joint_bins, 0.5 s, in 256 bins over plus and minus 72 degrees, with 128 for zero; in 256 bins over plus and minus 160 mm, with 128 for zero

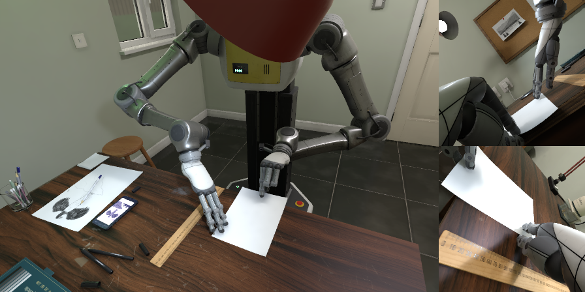R joints 54 35 -79 110 31 -58 23, 579 7 1, 23 -19 -96, 40 91 -8, 39, tips 30 105 101, 28 153 107, 5 166 110, -19 156 105. L joints -11 33 -51 118 -68 -54 88, 449 162 10, 67 2 -74, -74 -1 -67, 0, tips 16 -38 135, 18 -55 135, 7 -47 80, -11 -44 71. Torso joints 675. Camera 995 354 522, -74 -45 -50, -48 87 -9

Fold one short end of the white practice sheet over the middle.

127 127 128 126 127 129 128 95 128 128 128 129 128 127 128 128 128 128 128 128 148 124 129 155 195 85 79 0 129 124 128 128 128 128 128 128 128 128 128 128 128
